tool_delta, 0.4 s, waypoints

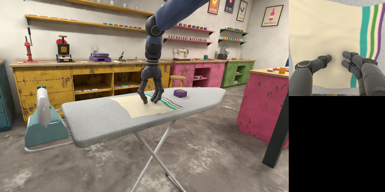R 42 266 751, 0 100 0, 85 0 52, 29, tips 0 -26 177, 15 25 178, -15 25 178. Camera 1167, 2 31 95, 100 -5 0

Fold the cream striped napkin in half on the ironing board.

R500501502500500500491t500502500i500493500m500494500
